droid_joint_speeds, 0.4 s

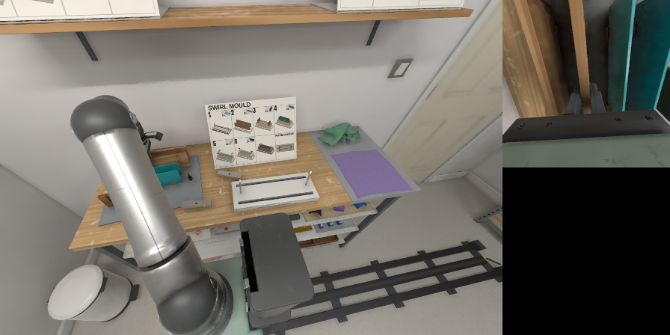R joints 69 42 2 81 -1 56 -72, 271 -560 930, 0 0 -100, -10 100 0, 12. Torso joints 516. Base. Head -100 48. Camera -81 72 1526, -12 -66 -74, -98 17 0

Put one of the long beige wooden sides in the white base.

[0.00, -0.03, 0.00, -0.02, 0.00, 0.05, 0.00, 1.00, 0.000, 0.000, 0.000, 0.000, 0.00, 0.00]
